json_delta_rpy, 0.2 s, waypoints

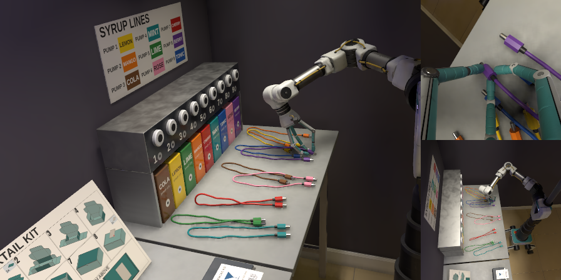R 445 -307 896, -47 -5 -88, 88 10 -47, 16, tips 0 -19 198, 11 6 198, -10 6 199. Base. Camera 143 1255 1681, 40 -82 -41, -91 -39 -10

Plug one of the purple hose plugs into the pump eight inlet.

{"arm": {"position": {"x": 0.3, "y": 0.7, "z": 23.6}, "rotation": {"roll": 0.1, "pitch": -0.1, "yaw": 0.0}, "grip": 0.00, "thumb": {"thumb_x": 0.0, "thumb_y": 6.5, "thumb_z": -1.6}, "index": {"index_x": -13.0, "index_y": -8.0, "index_z": -5.0}, "middle": {"middle_x": 12.0, "middle_y": -8.0, "middle_z": -5.0}}, "base": {"forward": 0.0, "left": 0.1, "turn_left": 0.0}}
